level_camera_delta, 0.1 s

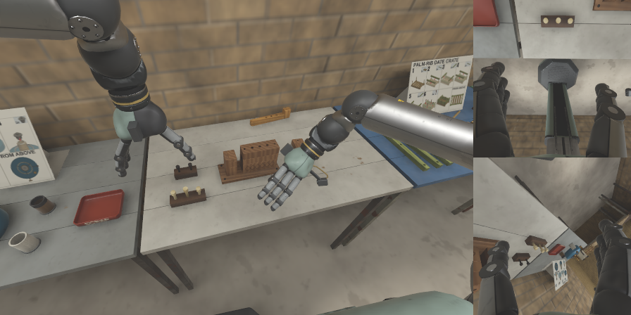R 101 488 338, -62 73 -27, -22 -50 -84, 126, tips 0 -75 145, 23 74 147, 0 74 147, -23 74 147. L -182 334 312, 0 100 0, 98 0 17, 126, tips 0 76 145, 23 -74 147, 0 -74 147, -23 -74 147. Base. Camera 680, 0 73 69, 100 0 0

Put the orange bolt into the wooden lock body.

R485502512512489492500t500500500i500500500m500500500r500500500 L500500500500500500500
